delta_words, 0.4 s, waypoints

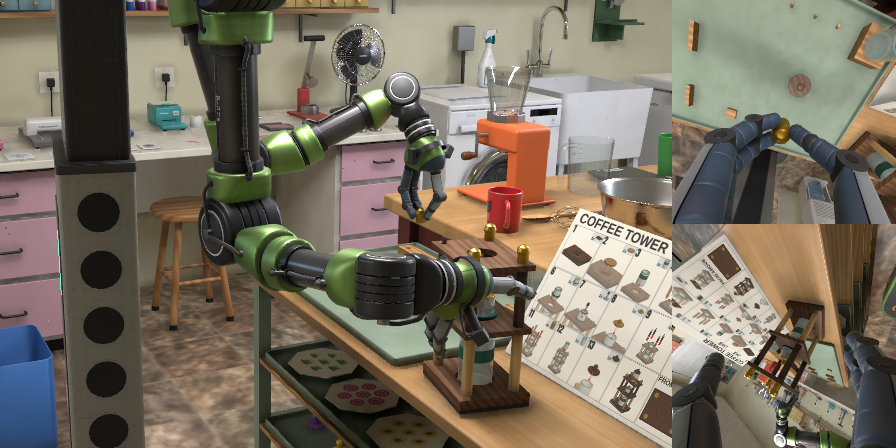R 214 500 1282, 39 62 68, -84 55 -3, 126, tips 0 -75 146, 12 74 147, -12 74 147. L 182 507 1882, 0 100 0, 66 1 -75, 9, tips 0 13 144, 12 -12 146, -12 -14 147. Base. Camera 725, 1 27 96, 100 -2 0

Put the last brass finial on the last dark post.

R right 0 tipaway 0 L left 8 up 66 near 151 tipnear 1 cw 9 close 9t500488495i500509496m500512495
